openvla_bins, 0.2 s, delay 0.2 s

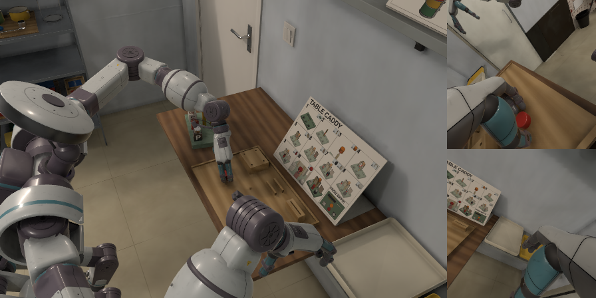R 163 265 880, 0 74 67, 96 -19 21, 119, tips 21 -14 152, 30 130 154, 6 130 155. L 6 93 1527, 13 74 66, -20 -63 75, 49, tips 21 -23 154, 34 -93 155, 9 -93 154. Camera 1122, 0 -74 -67

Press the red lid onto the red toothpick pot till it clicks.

128 128 128 128 128 128 255 128 128 128 128 128 128 128 128 128 128 129 128 128 128 128 79 128 126 128 128 130 128 128 130 128
